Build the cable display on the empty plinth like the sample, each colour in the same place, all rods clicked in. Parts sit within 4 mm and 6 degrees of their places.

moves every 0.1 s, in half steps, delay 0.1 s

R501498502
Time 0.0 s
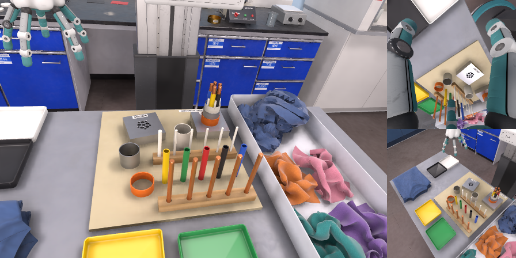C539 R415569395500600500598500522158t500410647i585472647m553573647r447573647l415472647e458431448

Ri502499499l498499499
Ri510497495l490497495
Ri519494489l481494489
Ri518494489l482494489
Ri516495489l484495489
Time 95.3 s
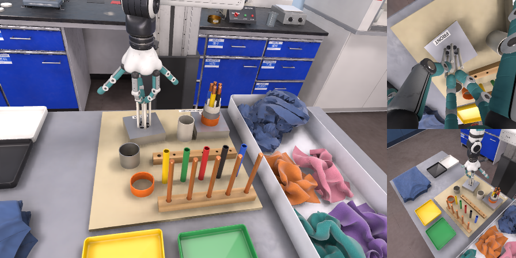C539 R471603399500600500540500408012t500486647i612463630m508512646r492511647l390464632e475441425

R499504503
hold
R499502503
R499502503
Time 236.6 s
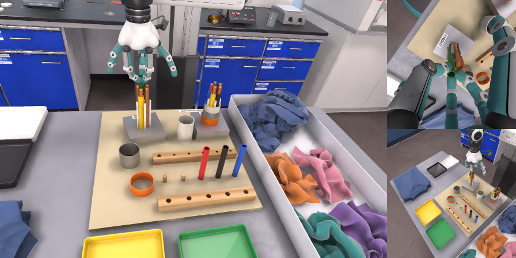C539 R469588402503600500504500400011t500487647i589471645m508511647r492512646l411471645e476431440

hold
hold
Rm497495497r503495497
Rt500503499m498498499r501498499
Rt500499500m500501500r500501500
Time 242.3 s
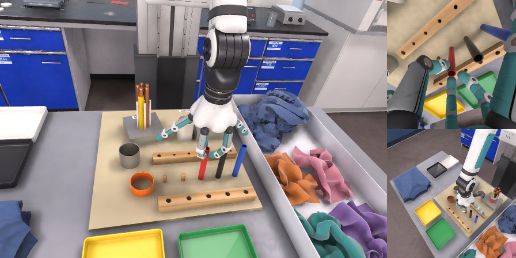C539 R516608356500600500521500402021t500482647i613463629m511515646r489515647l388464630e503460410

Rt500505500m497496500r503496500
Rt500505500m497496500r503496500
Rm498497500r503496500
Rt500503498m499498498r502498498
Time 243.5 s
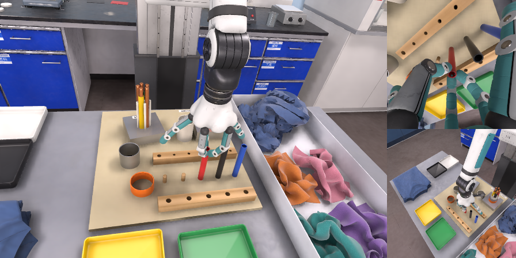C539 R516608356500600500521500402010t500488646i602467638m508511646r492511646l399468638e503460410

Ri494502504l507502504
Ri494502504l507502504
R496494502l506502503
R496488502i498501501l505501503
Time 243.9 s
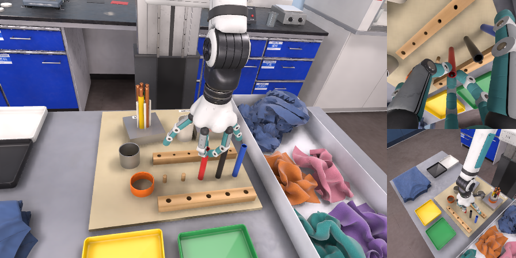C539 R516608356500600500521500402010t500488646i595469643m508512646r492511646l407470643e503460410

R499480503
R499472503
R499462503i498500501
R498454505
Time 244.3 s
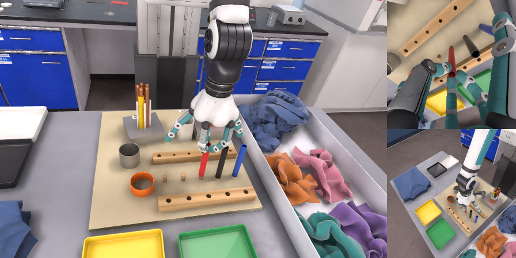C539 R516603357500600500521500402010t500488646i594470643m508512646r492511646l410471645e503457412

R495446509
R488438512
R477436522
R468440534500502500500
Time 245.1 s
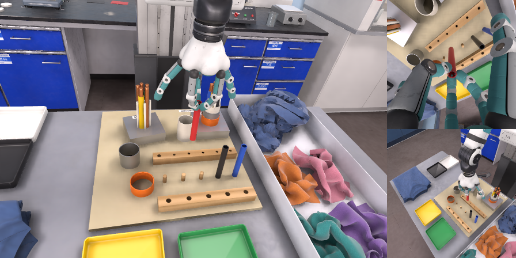C539 R507580367500600500519500402010t500488646i592470644m508512646r492511646l411471645e496438428

R453460545502508499500
R456460546500508500500
R458458545500508500500
R457454543501508497500
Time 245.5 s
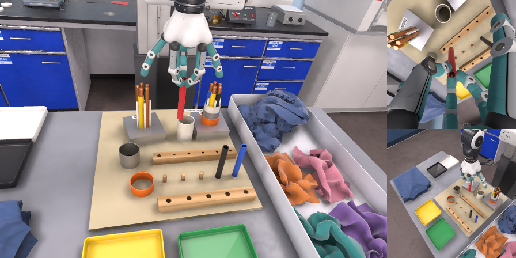C539 R497571377501600500513499401010t500488646i592470644m508511646r492511646l411471645e490430439

R455456544501508497500
R457460548502508499500
R458468547501508502500
R458476545500506500500
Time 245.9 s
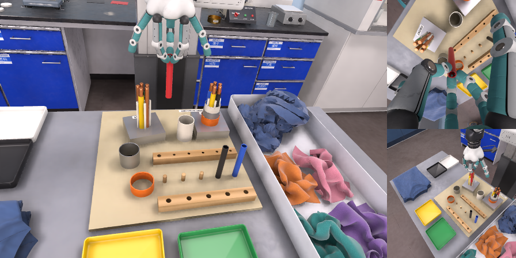C539 R488562387503600500507500400010t500488646i592470644m508511646r492511646l411471645e486424453

R456484542
R459488538502502499500
R464494535
R470498530
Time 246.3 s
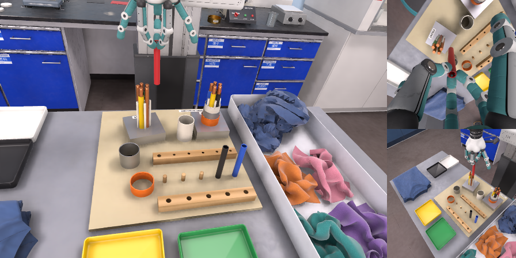C539 R479559395503600500504500400010t500488646i592470644m508511646r492511646l411471645e484421463

R474502528
R476504523
R482510518
R489512510
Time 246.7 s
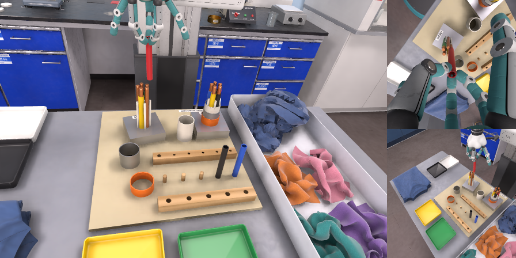C539 R474560401503600500504500400010t500488646i592470644m508511646r492511646l411471645e483420466

R494514505501500502500
R496510502
R498506501
hold
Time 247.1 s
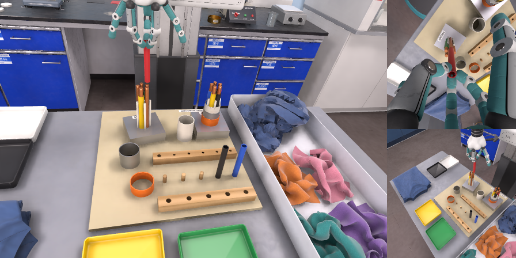C539 R473563401502600500504500400010t500488646i592470644m508511646r492511646l411471645e482421465

hold
hold
R499498503497500499500
R499500503
hold
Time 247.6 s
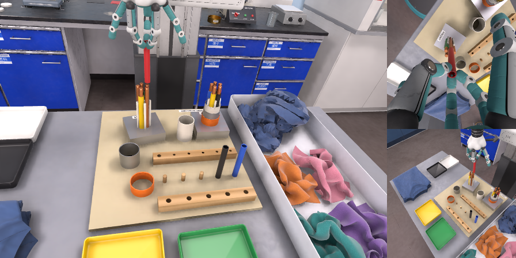C539 R473563401503600500504500400010t500488646i592470644m508511646r492511646l411471645e482421465

R498502501
R498502501
R498502501497500499500
hold
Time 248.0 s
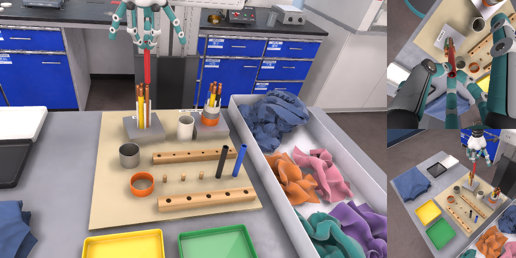C539 R473563402503600499504499400010t500488646i592470644m508511646r492511646l411471645e482421464

hold
hold
R498502501
R496504502
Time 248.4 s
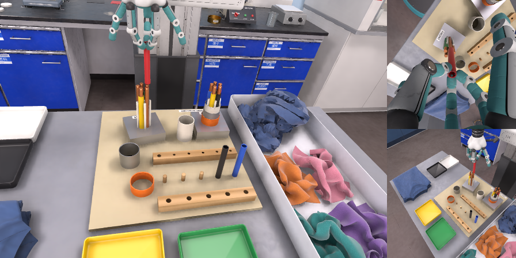C539 R473564402503600498504498400010t500488646i592470644m508511646r492511646l411471645e482421465

hold
hold
Rt501509495m494491494r505493495
hold
hold
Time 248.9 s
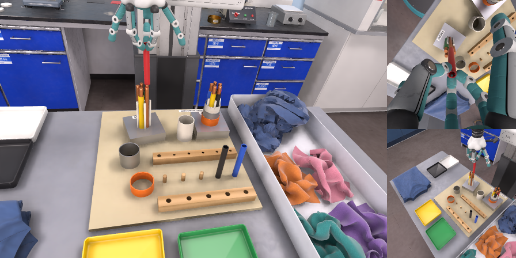C539 R473564402503600498504498400010t500488646i592470644m508511646r492511646l411471645e482421464

hold
R500500500
R500502500
R498502501
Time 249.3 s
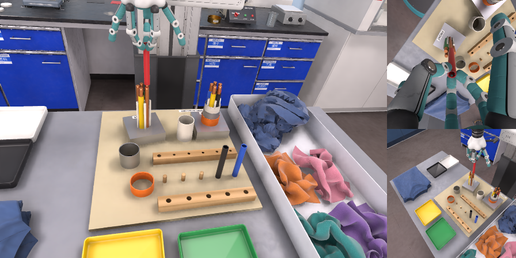C539 R473564402503600498504498400010t500487646i592470644m508511646r492510646l411471645e482421464

R498504501
R498506501
R498506501
R498506501
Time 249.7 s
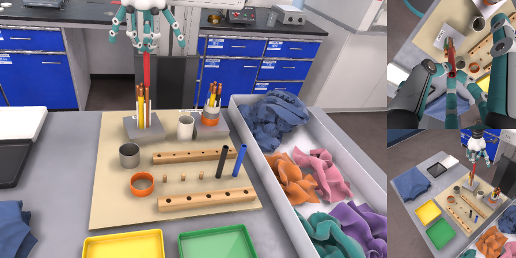C539 R473565402503600498504498400010t500487646i592470644m508511646r492511646l411471645e482421463

R498508501
R500510500
R500510500
R498510501
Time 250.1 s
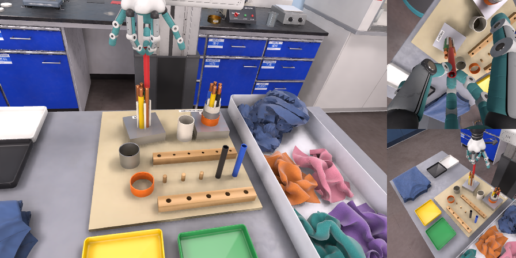C539 R473567401503600498504498400010t500487646i592470644m508511646r492511646l411471645e481422461

R498510501
R498510501
R498510501
R498512501
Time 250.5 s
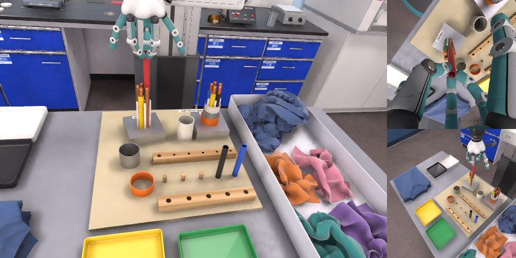C539 R473570401503600498504498400010t500487646i592470644m508511646r492511646l411471645e481423458

R499512503
R499510503
R498510501
R498510501
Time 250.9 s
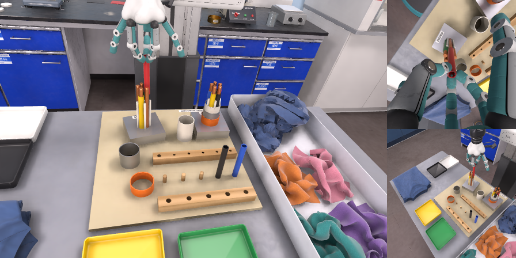C539 R473573401503600498504498400010t500487646i592470644m508511646r492511646l411471645e480423455

R498510501
R499510503
R498508501
R498508501
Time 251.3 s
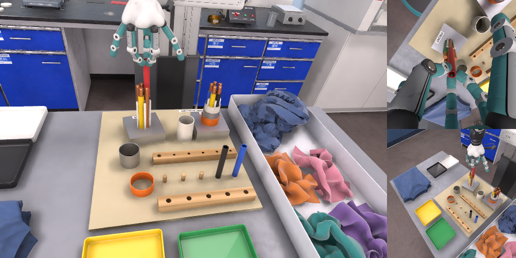C539 R473575401503600498504498400010t500487646i592470644m508511646r492511646l411471645e480424453

R498508501
R499510503
R500510500
R500510500
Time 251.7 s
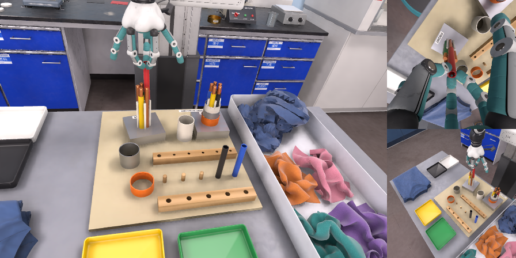C539 R472577401503600498504498400010t500487646i592470644m508511646r492511646l411471645e479425450

R498508501
R499508503
R499510503
R498510501
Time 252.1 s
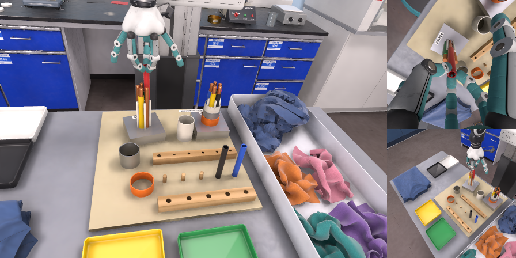C539 R473579401503600498504498400010t500487646i592470644m508511646r492510646l411471645e479426448

R498510501
R501510502
R501510502
R499510503t501510494m493492494r504493496
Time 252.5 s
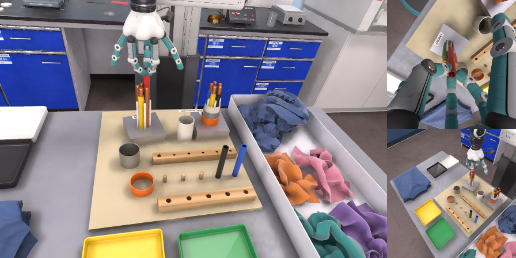C539 R473582401503600498504498400010t500487646i592470644m508511646r492510646l411471645e479427446

R499510503
R499512503
R499512503
R498510501
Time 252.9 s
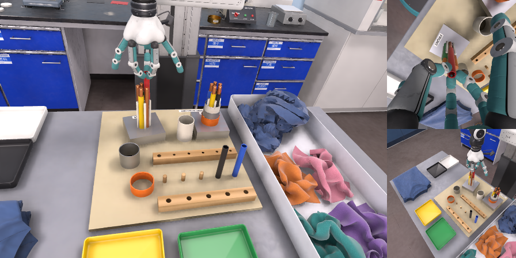C539 R473584401503600498504498400010t500487646i592470644m507511646r492510646l411471645e478429443

R498510501
R496510502
R497510504
R498508501
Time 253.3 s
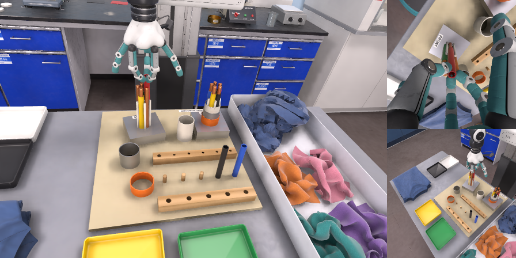C539 R473587401503600498505498400010t500488646i592470644m508511646r492510646l411471645e478430440

R498496501
hold
hold
hold
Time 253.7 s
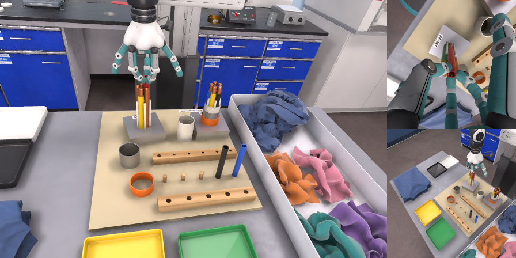C539 R473587401503600498504498400010t500487646i592470644m508511646r492510646l411471645e477430440

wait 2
Rt500506497m497495497r503496498
Rt500501500m500499500r500499500
Rt500499500m500501500r500501500
Rm500501500r499501500
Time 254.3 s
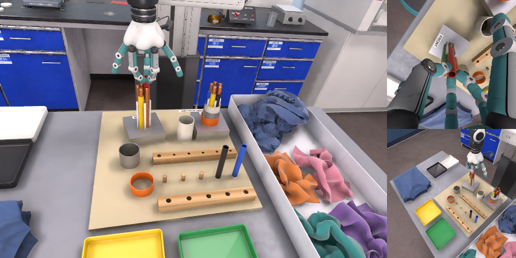C539 R473587401503600498504498400012t500487647i592470644m508512646r492511646l411471645e477430440

Rt500499499
R499498503m500501499r499501499
Rt500496499m502503499r498503499
Rm502504499r498503500
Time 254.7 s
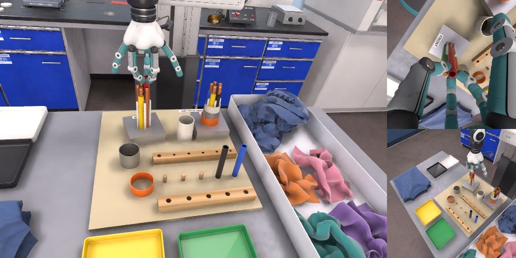C539 R473587401503600498504498400015t500485646i592470644m509513646r491512646l411471645e477430440

Rt500497500i504499498m502502500l496499498
Rt500498501i512496493m501501501r499502501l487496492
Ri515495489l484495489
R499496503i513496490l485495489
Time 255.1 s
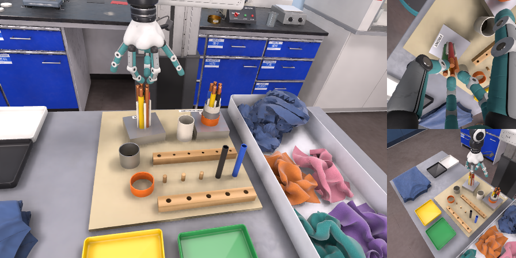C539 R473587401503600498504498400022t500481646i599467640m511516646r489515646l403468641e477430440

R500490500i509497493l490497492
R505486496i507498494
R505488496l496499497
hold
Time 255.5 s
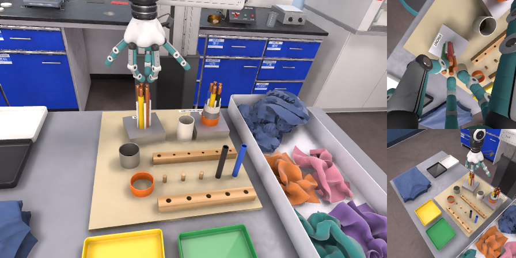C539 R473585401503600498504498400023t500480646i611464631m511516646r489515646l391465632e478429442

Rl498499499
Rl498499499
R501498502
R502498499t500497500m502502500r498503500
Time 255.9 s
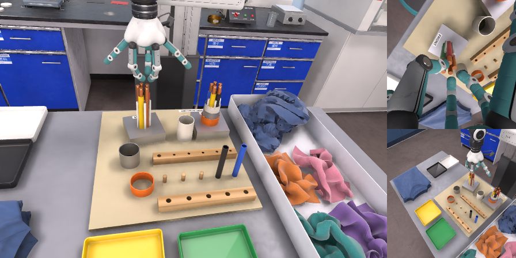C539 R473585401503600498504498400023t500480646i612463629m511516646r489515646l387463629e478429442

R508500494l499500499
R516502488t500497500m502502500
R527500482
R536496473500498500500
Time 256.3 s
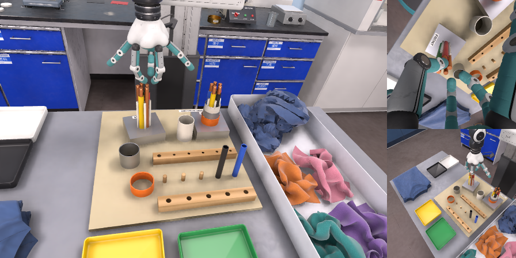C539 R476585398503600498504498400029t500477646i612463629m513518646r487518646l389464630e479429441

R547496464501496502500
R552498457501496502500
R556504455500494500500
R559508453500492500500
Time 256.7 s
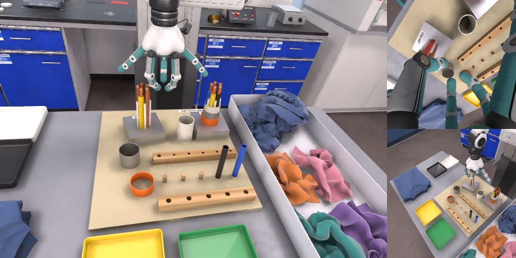C539 R487585390502600499507499400029t500477646i612463629m513518646r487518646l389464631e485431438

R561512452500492500500
R563514451500492500500
R563516451500490500500
R562514454500490500500
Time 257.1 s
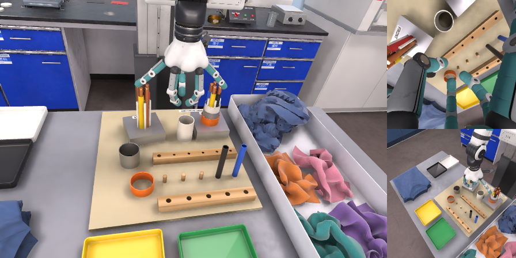C539 R501588379501600500513500401029t500477646i612463629m513518646r487518646l389464631e492436431

R564512458500492500500
R563510460500494500500
R557510461500494500500
R550510462
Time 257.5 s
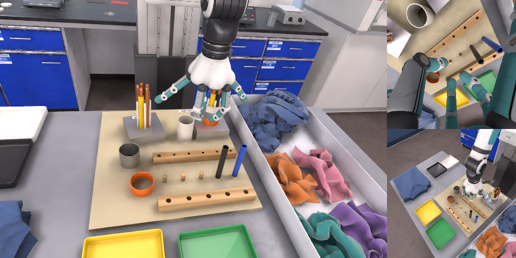C539 R515591369500600500519500402029t500477646i612463629m513518646r487518646l389464631e500442424

R545512465500498500500
R541518469
R531528476
R523532482
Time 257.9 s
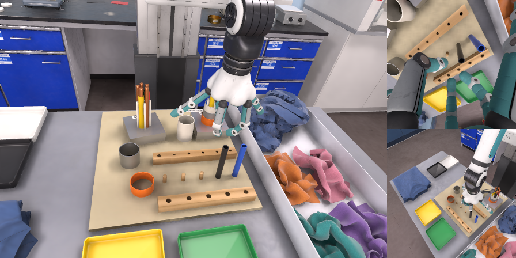C539 R525595362499600501521501402029t500477646i612463629m513518646r487518646l389464631e506449419

R514532488
R508530494
R502528499
R499524503
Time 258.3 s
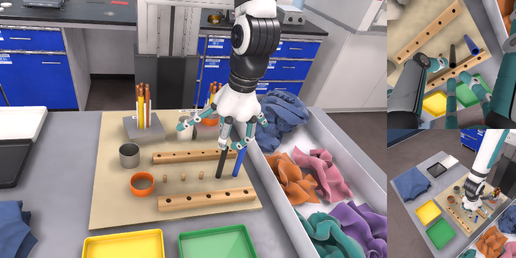C539 R528602359499600501521501402029t500477646i612463629m513518646r487518646l389464631e509456415

R499520503
R501516502
R498512501
R498506501
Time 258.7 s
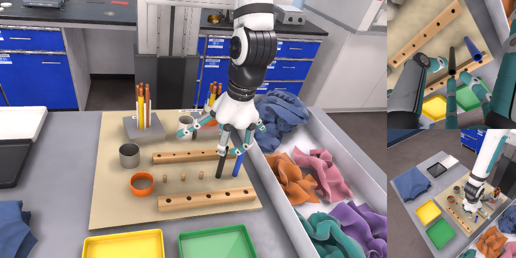C539 R529607359499600501521501402029t500477646i612463629m513518646r487518646l389464631e510459413

R496502502
hold
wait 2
R498498501t500503500m498498500r502498500
R500500500t500505500m497496500r503496500
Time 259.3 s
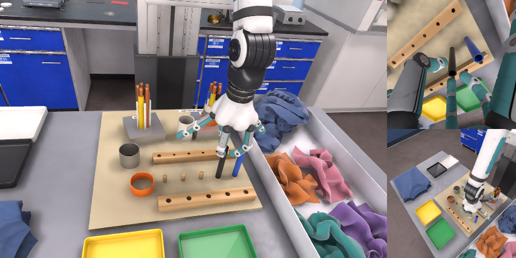C539 R529608359500600500521501402029t500477646i612463629m513518646r487518646l389464631e510460412

hold
R498498501t500505500m497496500r503496500
Rt500505500m497496500r503496500
Rt500505500m497496500r503496500
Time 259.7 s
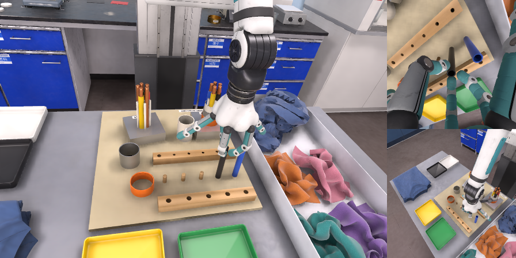C539 R529608359500600500521501402018t500483647i612463629m510514647r490514647l389464631e510460412

Rt500505500m497496500r503495500
Rt500501500m497495500r503495500
Rt500503498m498497498r502497498l499500499
Rt500508495i496501504m496495495r504495495l501500501
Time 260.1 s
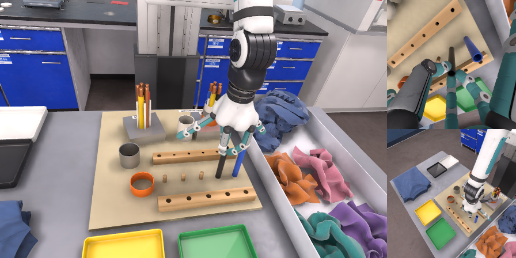C539 R529608359500600500521500402012t500485648i612463629m508511648r492510648l389464631e510460412

Rt500513493i494502505m494493494r506493494l504501504
Ri494502505l507502506
Rt500511494i494502505m495493495l507502506
R498490501t500510494i494502505l506502505
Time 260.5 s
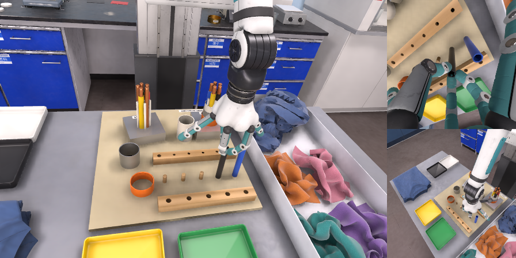C539 R529608359500600500521501402010t500487646i606465634m508511646r492511647l394465635e510460412

R498482501i494502504m495492495l505502503
R496472502i494502504l503501502
R497462504i494502504l503501502
R497452504i493502504l505502503
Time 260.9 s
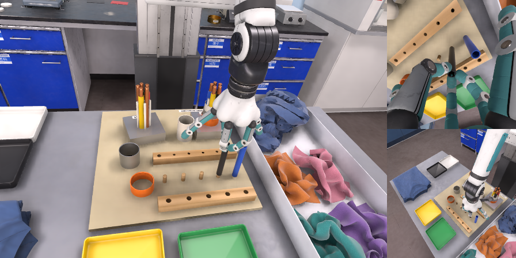C539 R529604359500600500521501402010t500487646i599467640m508511646r493511647l400467639e510458413

R495444504
R487438511
R478436515i496502502l503501502
R463440525i496502502l504501502
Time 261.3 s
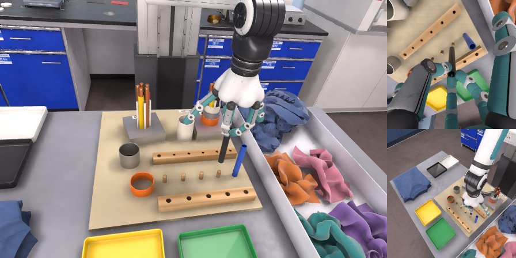C539 R527591361500600500521500402010t500487646i593469643m508511646r493511647l405469642e507450419

R451448533500502500500
R447454537500504500500
R446456540500506500500
R443456539500506500500i499500500m494493495l502500500
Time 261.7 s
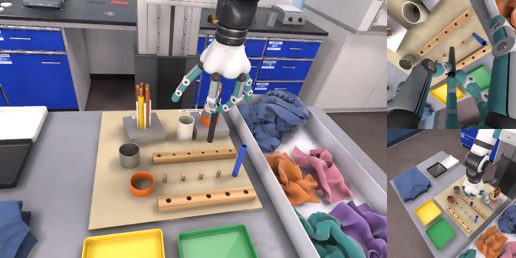C539 R517580367500600500519500402010t500487646i590471645m508511646r493511647l409470644e501440428

R441456538501506497500
R442458537501508497500
R444460536500508500500
R444460536500508500500
